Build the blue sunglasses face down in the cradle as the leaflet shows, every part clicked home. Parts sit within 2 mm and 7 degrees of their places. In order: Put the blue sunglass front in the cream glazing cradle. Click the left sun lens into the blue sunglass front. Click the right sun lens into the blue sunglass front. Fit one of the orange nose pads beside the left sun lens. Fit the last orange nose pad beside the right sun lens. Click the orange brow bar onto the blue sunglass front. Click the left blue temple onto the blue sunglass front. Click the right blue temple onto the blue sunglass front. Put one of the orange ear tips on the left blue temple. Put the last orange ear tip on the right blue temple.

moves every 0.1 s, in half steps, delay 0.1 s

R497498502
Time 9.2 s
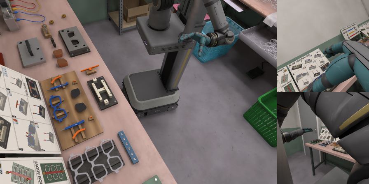C555 R565623393442513420420471553080t513490603i518589604m503590605e568580460

B500503500
B502509500
B503519500
B505529500
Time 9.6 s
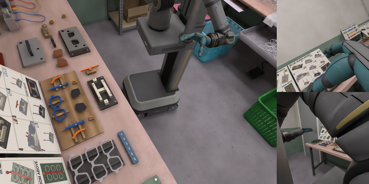C555 R565623391442513420420471553080t513490603i518589604m503590605e568580459

B507538500
B508546500
R497500499 B509553500
B510559500
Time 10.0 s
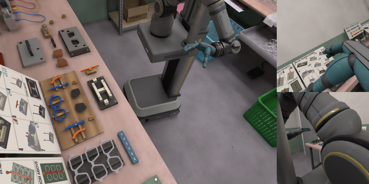C555 R567623374442513420420471553080t513490603i518589604m503590605e569580444

B511564500
B512568500
B512570500
B512571499
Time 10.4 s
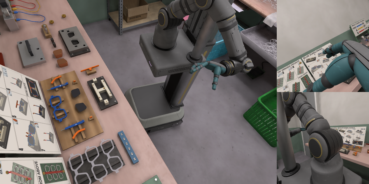C555 R570623346442513420420471553080t513490603i518589604m503590605e572580417

B512570499
B512568500
B511564500
B510559500
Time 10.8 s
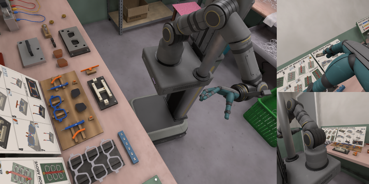C555 R573623317442513420420471553080t513490603i518589604m503590605e576580388

B509553500
B508547500
B507539500
B505529500
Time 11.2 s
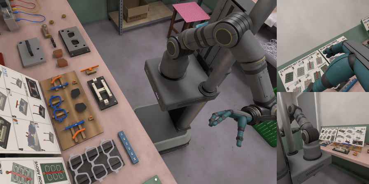C555 R576623295442513420420471553080t513490603i518589604m503590605e578580365

B503519500
B502510500
hold
hold
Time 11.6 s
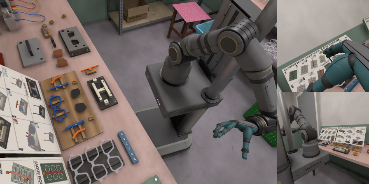C555 R577623288442513420420471553080t513490603i518589604m503590605e579580356

hold
hold
hold
hold
hold
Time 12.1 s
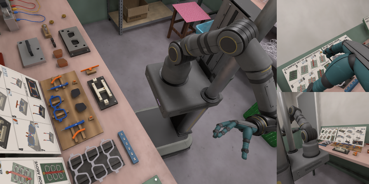C555 R577623288442513420420471553080t513490603i518589604m503590605e579580356

R498492501e500494500
R498478501e500480500
R497458502e500462500
R497442502e499448503
R497434502e497442504
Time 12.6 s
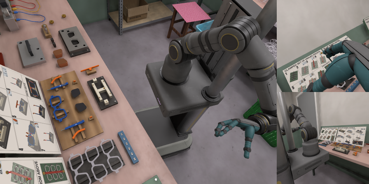C555 R577620288442513420420471553080t513490603i518589604m503590605e579577356

R497438502e499442503
R498450501e503448496
R498468501e503464494
hold
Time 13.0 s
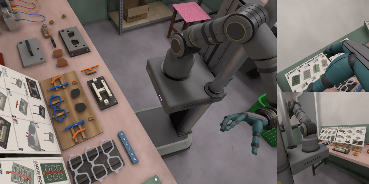C555 R577611288442513420420471553080t513490603i518589604m503590605e579568356

hold
R497498502
hold
R497498502
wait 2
R490500499
R475504493502502499500
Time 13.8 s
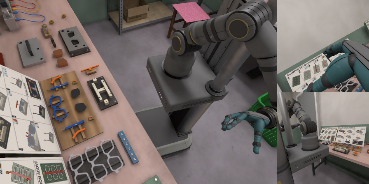C555 R577609288442513420420471553080t513490603i518589604m503590605e579566355

R452510484505506497500
R422516475509510495500
R388524469511512491500
R357532466515514489500e442496482
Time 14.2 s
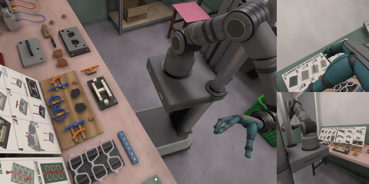C555 R569611285439516422422471555080t513490603i518589604m503590605e577566355

R327540469518518487500e428496483
R298548480519522485500e416496485
R275556496521524481500e409494494
R257560520521526477500e402492502
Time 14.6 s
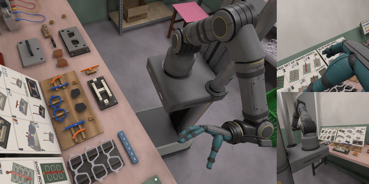C555 R546617281434525429425470559080t513490603i518589604m503590605e567565352

R244566548522526474500e398490514
R241570577520528470500e395490525
R244574608519528469500e396490536
R258576636517530465500e400490547
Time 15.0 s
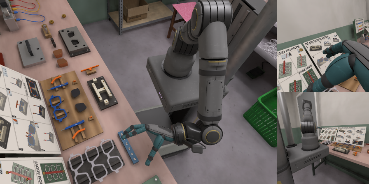C555 R502629288429544445431473567080t513490603i518589604m503590605e552564353

R277576662513530463500e406490557
R302576683511530462500e415492566
R331574694508528461500e426492572
R361570698504526463500e438492574
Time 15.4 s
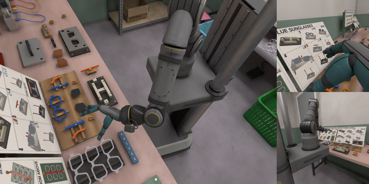C555 R467642313432561460438481576080t513490603i518589604m503590605e536563361

R390562693501524465500e449492572
R418556681498522469500e460494568
R442550666498520471500e469494563
R461542643497518474500e479496556
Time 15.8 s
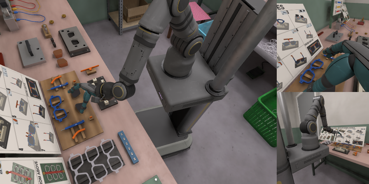C555 R450653343440573469446491583080t513490603i518589604m503590605e527561372

R475534619495516480500e485496547
R485526591496512484500e490498535
R491518562e493498525
R496510537499504494500
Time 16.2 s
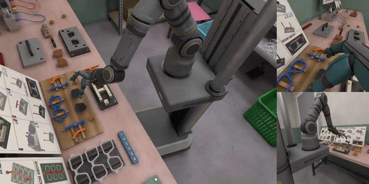C555 R446658361446579472452499588080t513490603i518589604m503590605e524561380

hold
hold
hold
hold
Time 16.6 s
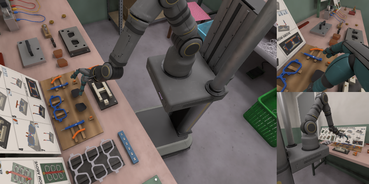C555 R446659364447580472453500588080t513490603i518589604m503590605e524561382

hold
Ri499500500m500492500
Ri497500500m500471494
Ri496500500m501453476
Ri496500500m502458464
Rm502476467
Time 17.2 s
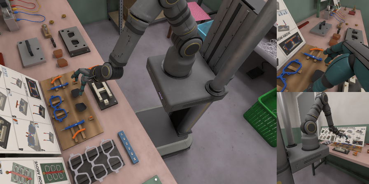C555 R446659364447580472453500588072t513490603i515589604m503560599e524561382

hold
hold
Rm500499495
R495504498t500503501i500496501m500500496
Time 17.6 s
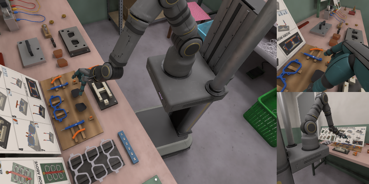C555 R446659364447580472453500588060t513490603i513588604m505537566e524561382

R477518492t500509501i500490501
R454538484t500511501i500488501
R432556476t500512500i500491499
R423568472t500511500i500492499
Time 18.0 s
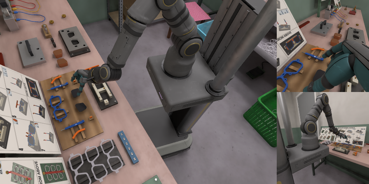C555 R444661363447580472453500588047t513497605i513578606m505537562e521563381

R423570472t500512500i500490500
R431564475t500513500i500488500
R442556478t500502500i500498500
R456544483t501514498i501486498m500500499
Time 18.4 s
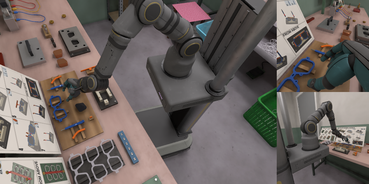C555 R432672359447580472453500588027t513511605i513566606m505537562e510574377

R474530490t500499500i500497500m501500500
Rt500503500
Rm500500501
Rt500502500
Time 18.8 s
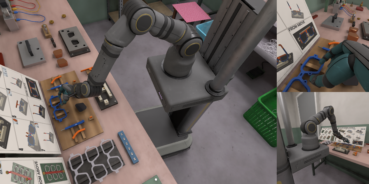C555 R426678356447580472453500588019t513516604i513560605m506537562e506581375

hold
hold
R492512493
R480526486
R474536478
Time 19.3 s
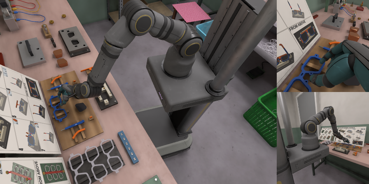C555 R426679356447580472453500588018t513518604i513561605m505537563e505581375

R470538476
R475534480
R480528484
R485520490
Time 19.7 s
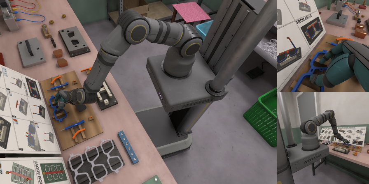C555 R422684353447580472453500588018t513518604i513561605m505537563e502589373

R489512492
hold
hold
hold
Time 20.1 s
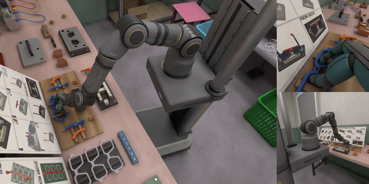C555 R420687351447580472453500588018t513518604i513561605m505537563e501592372

hold
Rt500505500i500495500
hold
Ri500495500
Rt500504500i500495500
Rt500501499i500497499
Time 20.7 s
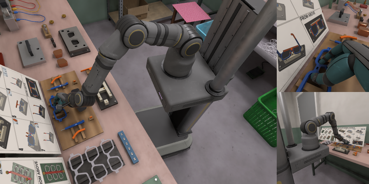C555 R420687351447580472453500588012t513521605i513557606m505537563e501592372

Rt500505499i501494498m500500498
Rt500508498i501492498m500500497
Rt500509498
Rt500509498i500493498m500500497
Rt500510498i501492498m500500497
hold
Ri501491498m500500497
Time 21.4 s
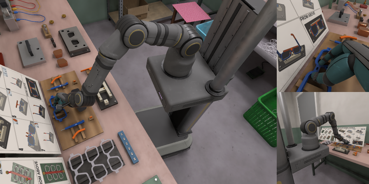C555 R420687351447580472453500588010t513523604i513554605m505537558e501592372

hold
Ri501490497m500500498
Rt500511497i501489497m500500498
R501492502t501512497m500500498
R501476502
R513454507m500501498
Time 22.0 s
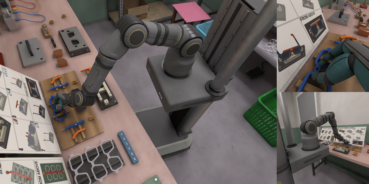C555 R420687351447580472453500588009t513523604i513554605m505537554e501592372

R530430517
R554424531t501509497i502490497
R578432545t501508498i502492498
R598450555t501509497i502490497
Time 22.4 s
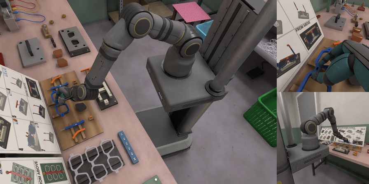C555 R425677354447580472453500588010t513523604i513554605m505538552e505583374

R610468562t501511497
R616482563t501512497i501489496
R620494566
R618502567
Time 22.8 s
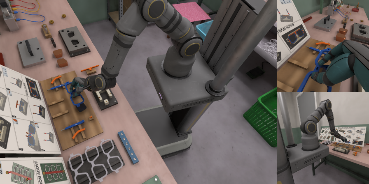C555 R442671363447580472453500588010t513523604i513554605m505538552e513570378

R617508565
R608516561
R594526553
R571536540
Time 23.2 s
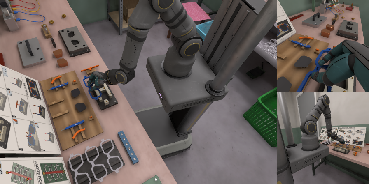C555 R460673373447580472453500588010t513524604i513554605m505538552e520564381

R544544526
R523540512t501510498i502491498
Rt500506499i501495499
R504512503t500504499i500496499m500500501
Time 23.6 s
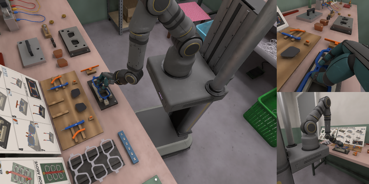C555 R467679377447580472453500588010t513524604i513554605m505538552e517566380

R501504502499500498500i500495499m500500502
hold
Rm500499502
hold
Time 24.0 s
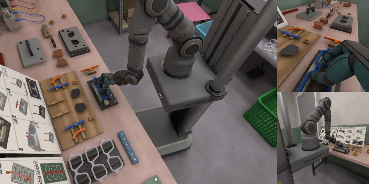C555 R468680377447580472453500588010t513523604i513555605m505538554e516567380

R500500500
R499502498503500498500
R499504498
R499508498504500500500
R500510500
R500512500e486512503
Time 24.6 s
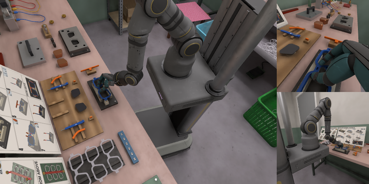C555 R468680376448581473453499588010t513523604i513555605m505537555e515568380

R500510500500500500500e489510504
hold
R498504501
hold
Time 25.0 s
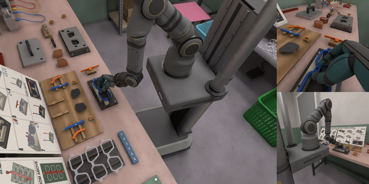C555 R468682376447581473453498588010t513523604i513555605m505537555e513570380

hold
hold
hold
Rt500502499i500497499
Rt500501500i500499500
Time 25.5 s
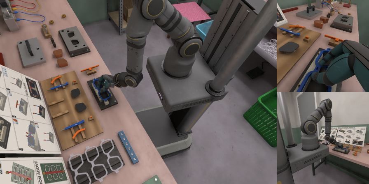C555 R467682376447581473453499588010t513523604i513555605m505537555e513570380

Rt500499500i500501500
Rt500498500i500502500
Rt500498500i500503500
Rt500497500i500503500
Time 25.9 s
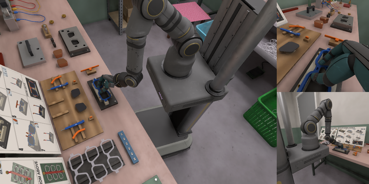C555 R467682376447581473453499588012t513522604i513556606m505537555e513570380

Ri500503500m500500502
Rm500500505
Rm500500505
Rm500500505
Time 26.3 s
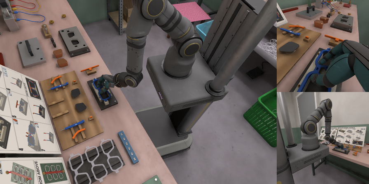C555 R467682376447581473453499588016t513519604i512560605m505537557e513570380

Rm500500502
Rm500500502
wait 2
R501492502t500498500i500501500
R499484498
R490470487i500501500
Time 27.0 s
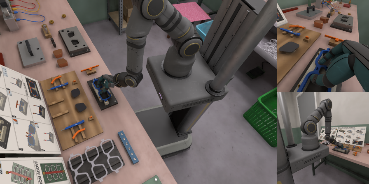C555 R468682376447581473453499588017t513519604i513560606m505536562e513570380

R478460473
R463464459
R456476451
R465488462
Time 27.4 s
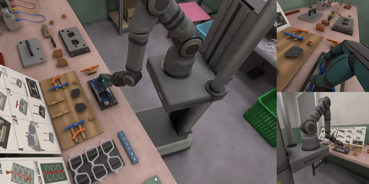C555 R465677373448581473453499588019t513517604i513561606m505536562e517566380

R480494477
hold
R496498497
hold
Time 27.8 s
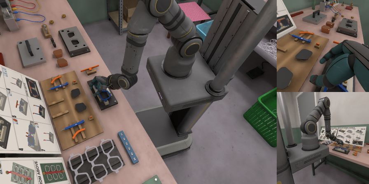C555 R461676368448581473453499588019t513517604i513561606m505536562e517566379

hold
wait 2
Rt500499500i500502500
Rt500493501i500508501
Rt500484501i500518500
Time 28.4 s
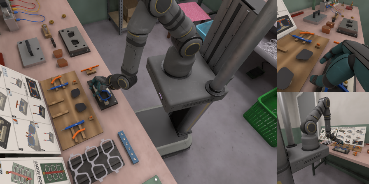C555 R461676368447581473453499588019t513517604i513562606m505536562e517566378

Rt500477500i500523499
Rt500479498i500519497
hold
hold
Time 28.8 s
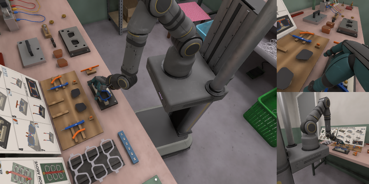C555 R461676368447581473453499588055t512493604i512586605m505536562e517566378

hold
hold
R494498497506486499500t500506501i500497500
R488498491512472498500t500510499i500492496
R483496486516460496500t500513494i500489491
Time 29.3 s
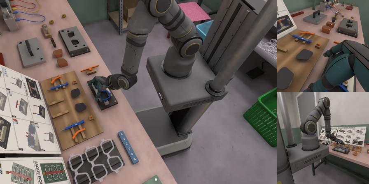C555 R461676368448581473452498588056t512491604i512584605m505536562e517566379

R482496485518456495500t500513488i500492489
R483496486519454496500t500510488i500492488
R484496488519454496500t500506497i500498500
R486496487519454496500t501512499i502488497m500500498
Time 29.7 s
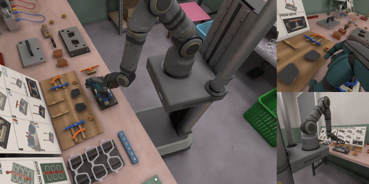C555 R458675365456585470434492574033t513508594i512571595m505536562e518566379

R486496487519454496500t500502497i500498497m500500501
R487496489519454496500t500506498i501493498m500500499
R488498491519454496500t500496497i500504498m500500501
R488498491518454495500t500497499i500503499
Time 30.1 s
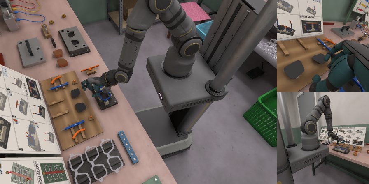C555 R457675364464588469419487557023t513514592i513564592m505536562e518565381

R488498491518452495500
R488498491518452495500
R488498491519454496500
R488498491519454496500
